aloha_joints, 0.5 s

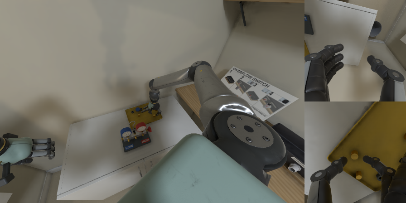R joints 86 53 -121 82 -56 2 89, 523 -413 48, 0 0 -100, 85 52 0, 33, tips 0 -26 145, 23 103 129, 0 24 146, -23 101 130. L joints 119 47 -112 121 -75 7 62, 501 211 319, 19 -4 -98, 19 98 0, 52, tips 0 36 145, 23 -34 147, 0 -34 147, -23 -34 147. Torso joints 831. Base. Head -40 46. Camera 117 -52 759, 53 -45 -72, -64 -77 0
[2.075, 0.818, -1.948, 2.114, -1.302, 0.118, 1.080, 0.41, 0.000, 0.036, 0.145, 0.023, -0.034, 0.147, 0.000, -0.034, 0.147, -0.023, -0.034, 0.147, 1.507, 0.924, -2.110, 1.437, -0.981, 0.036, 1.553, 0.26, 0.000, -0.026, 0.145, 0.023, 0.103, 0.129, 0.000, 0.024, 0.146, -0.023, 0.101, 0.130, 0.831, 0.000, 0.000, 0.000, -0.695, 0.798]

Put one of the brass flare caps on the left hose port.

[2.075, 0.819, -1.948, 2.115, -1.302, 0.118, 1.080, 0.41, 0.000, 0.036, 0.145, 0.023, -0.034, 0.147, 0.000, -0.034, 0.146, -0.023, -0.034, 0.147, 1.454, 0.898, -2.108, 1.388, -0.939, 0.034, 1.539, 0.27, 0.000, -0.027, 0.145, 0.023, 0.103, 0.129, 0.000, 0.025, 0.146, -0.023, 0.103, 0.130, 0.831, 0.000, 0.000, 0.000, -0.693, 0.798]
